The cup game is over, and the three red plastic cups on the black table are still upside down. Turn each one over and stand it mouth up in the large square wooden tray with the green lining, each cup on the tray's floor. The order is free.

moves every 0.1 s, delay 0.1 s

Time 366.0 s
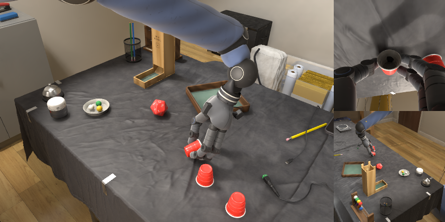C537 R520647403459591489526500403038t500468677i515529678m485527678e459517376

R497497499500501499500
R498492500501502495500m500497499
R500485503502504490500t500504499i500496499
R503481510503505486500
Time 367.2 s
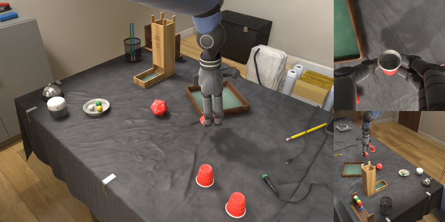C537 R534634428511599500506500400035t500471676i515529678m485528678e461505348

R519493542500506483500
R519494541500505482500
R518496540500505482500
R517497538499506482500
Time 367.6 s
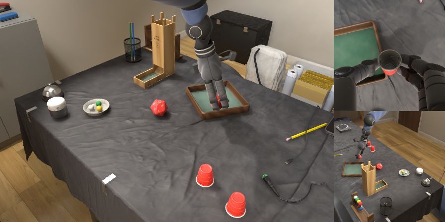C537 R544631448538592498496500400035t500471676i515529678m485528678e461506364

R517499537499506482500e495511550
R515501534498506482500
R513503531498506482500
R511505526497506482500e490529545
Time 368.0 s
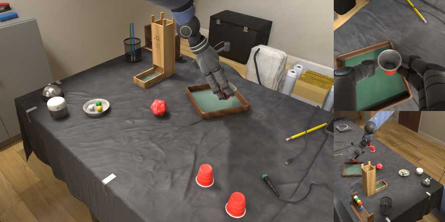C537 R552631461557582493487500401035t500471676i515529678m485528678e458508379

R508507520496506483500e489534541
R504510514496506483500e487535539
R502510509496505483500e486531537
R500506505497503489500
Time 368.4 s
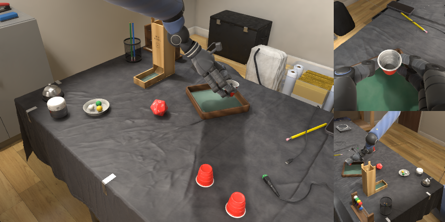C537 R556635470576563483478500403035t500471676i515529678m485528678e453522399

hold
R498498499500500498500
R498499499
hold
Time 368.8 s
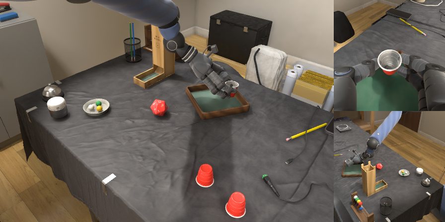C537 R556636470578559482477501403035t500471676i515529678m485528678e452523401

hold
R498498500
hold
R497496499
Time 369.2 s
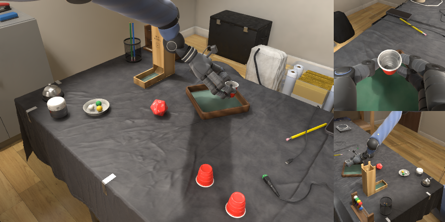C537 R556636470579559482477500403035t500471676i515529678m485528678e452524401

R497496499
hold
hold
R499508501
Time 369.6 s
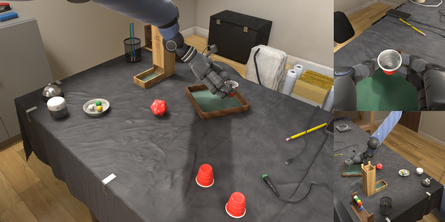C537 R555635470579559482477500403035t500471676i515529678m485528678e452523400

R499516501
R499517501
R499512500500500500500
R498507499
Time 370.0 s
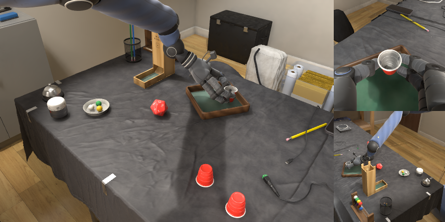C537 R556643471578559481477500403035t500471676i515529678m485528678e450529403

R498503499
R499501500
R499500500
hold
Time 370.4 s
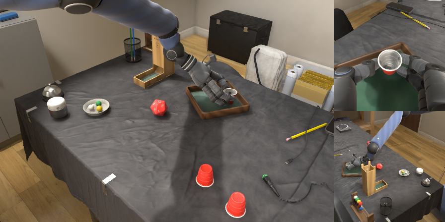C537 R556644471578559481477500403035t500471676i515529678m485527678e450529403

hold
R498499499t500503500m500498500
R498498498t500501500i500499500m500499500
Rt500499500i500501500m500501500
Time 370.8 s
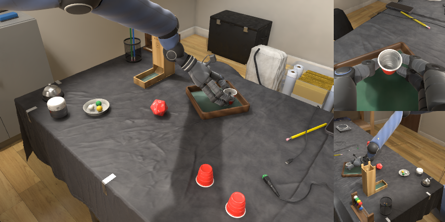C537 R556644470578559482477500403035t500471676i515529678m485527678e450530403

Rt500498500i500502500m500503500
Rt500497500i500504500m500504500
R498496500t500496500i500505500m500505500
R494487500500501501500t500491500i500508500m500510500
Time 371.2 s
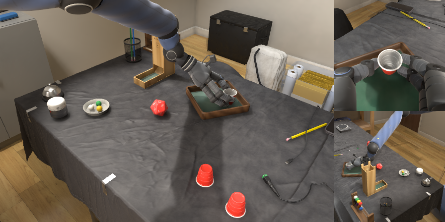C537 R556644470578559482477500403040t500468676i515532678m485530678e450529403

R489476499501502504500i500507500
R486464496502504509500t500494500
R484458490503507513500
R484459482505509515500
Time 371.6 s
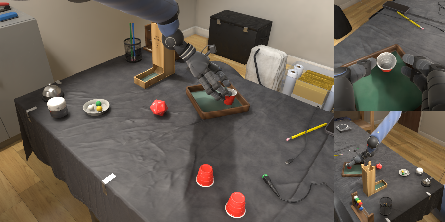C537 R551633469572567480473500404056t500460676i515539678m485539678e452522399

R486465474505510516500
R489471467506509516500
R491475462506509516500
R492481455506509516500e507489464
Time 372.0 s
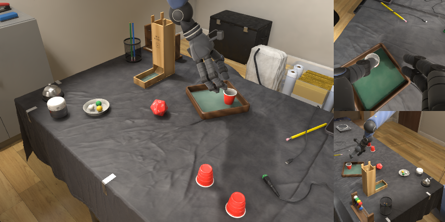C537 R545620456552582478461501408057t500459676i515539678m485539678e457512385

R493484452507509515500e506483463
R495489449507509514500e505489461
R496492448507508514500e504498459
R498497447507508513500e502497460
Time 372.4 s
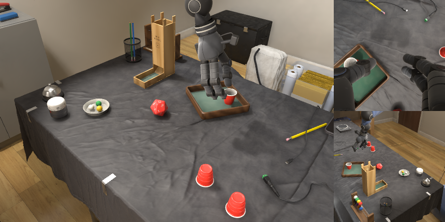C537 R543616436531593482449501414057t500459676i515539678m485539678e460504366

R499499447508508513500e500490463
R499500447508507512500e499491465
R500502448508507511500
R500504447508507511500
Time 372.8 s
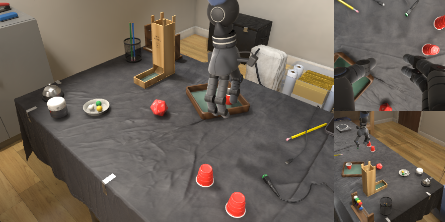C537 R542617410511599492438500421057t500459676i515539678m485539678e461501341

R501506446509507511500
R501507447509507511500
R501508448509507510500
R501509449510508510500
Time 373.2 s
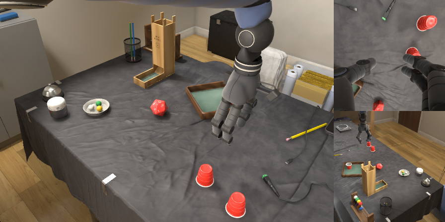C537 R543620390496600504431500427057t500459676i515539678m485539678e459504328

R502511448511508510500
R502511450511508510500
R502512451512508510500
R501513455513508510500e503520513
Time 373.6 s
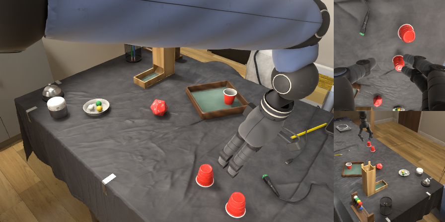C537 R544626368482596521423500436057t500459676i515539678m485539678e458511317

R500513459513509509500e505522521
R501510467513509508500e505526527
R499510473513509508500e505532529
R498507482513508507500e502535522
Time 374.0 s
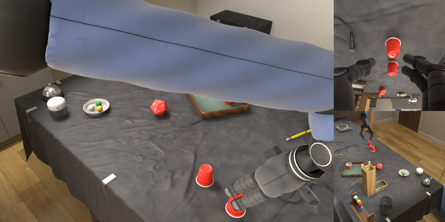C537 R546632350473585545414500449057t500459676i515539678m485539678e458522322

R497505489513507507500
R495503494508505504500
R495500498503502501500
hold
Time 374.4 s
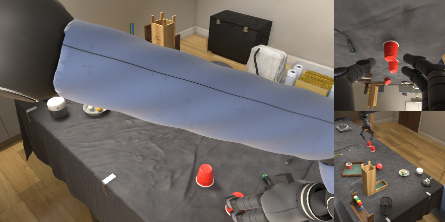C537 R546634347471576558411500455057t500459676i515539678m485539678e458529323

R496498501
hold
R497501501
R493512505
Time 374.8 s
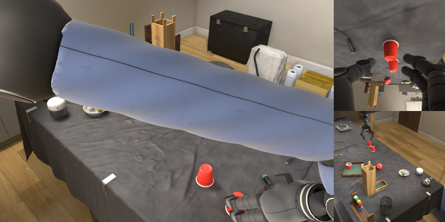C537 R546634347471576558411500455057t500459676i515539678m485539678e458529323

R490522511
R490522512
R492517509e499521510
R493512506e499519511
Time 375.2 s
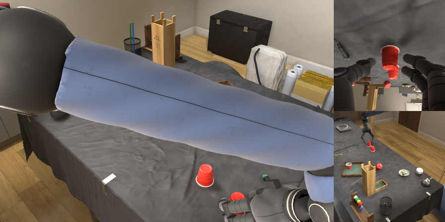C537 R543643351471576557411500455057t500459676i515539678m485539678e457533324

R493508505
R495503503
hold
hold
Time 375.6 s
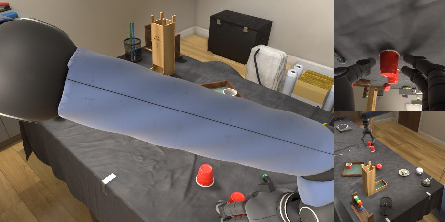C537 R542647353471576557411500455058t500459676i515539678m485539678e457537325

R496498502t500505500i500495500m500496500
hold
R496498502t500505500i500495500m500496500
Rt500505500i500495500m500496500
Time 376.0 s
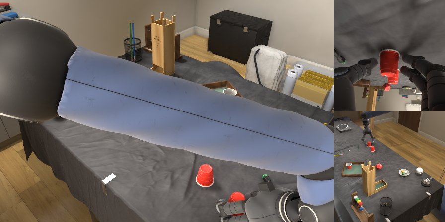C537 R542647353471577557411500455050t500463676i515536678m485536678e457537325

Rt500505500i500495500m500496500
Rt500505500i500495500m500496500
Rt500505500i500495500m500496500
Rt500505500i500495500m500496500
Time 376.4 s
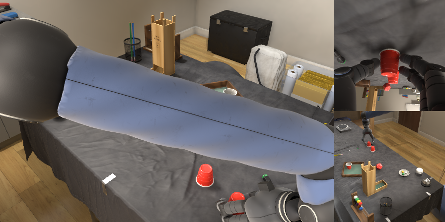C537 R542647353471577557411500455040t500469676i515531678m485532678e457537325

Rt500505500i500495500m500496500
Rt500499500i500500499m500496500
Rm500496501
R497498501499500499500m500496501
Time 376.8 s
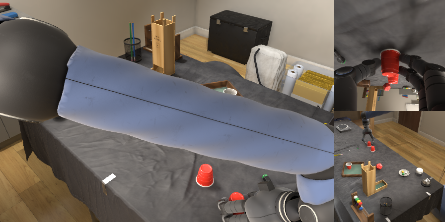C537 R542647353471577557411500455036t500470677i515530678m485527678e457537325

R496492503495499497500m500495500e501492495
R495486506490497495500i500501501m500494500e500477482
R494481509487495493500t500503499i500500501m500498499e498470475
R492481513486495492500t500507499i500497500m500497499e497472478
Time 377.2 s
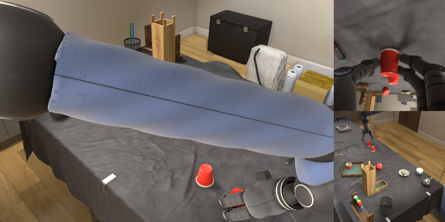C537 R542644355473583548412500452036t500469677i515531678m485524679e457531318

R492482517485495492500t500507498e497476488
R493482521485495491500m500496499
R493483523485494491500t500505499i500497499m500494498
R492482525486494491500
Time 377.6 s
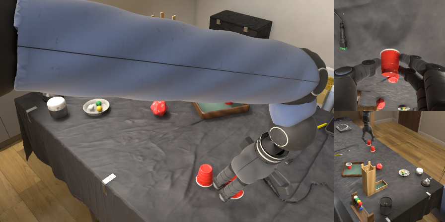C537 R540637362483595527416500445033t500472676i515530678m485525679e454518306

R490484528486495490500
R490485528486495490500
R490487529486494490500
R490489530486494490500
